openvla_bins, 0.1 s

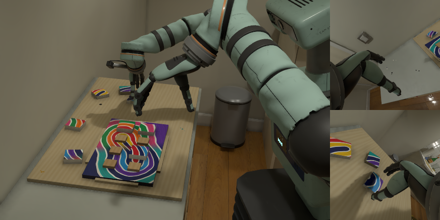R -103 -71 1535, -5 89 45, 21 -43 88, 67, tips 13 0 105, 18 79 105, 3 79 105. L 0 -4 815, -5 89 46, 99 -2 15, 81, tips 13 10 103, 18 -89 104, 3 -90 105. Base. Camera 1565, 6 -89 -46

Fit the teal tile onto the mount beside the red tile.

128 128 128 128 128 128 210 128 128 128 128 128 128 128 128 128 128 128 128 128 128 128 255 128 128 128 128 128 128 128 128 128 128 128 128
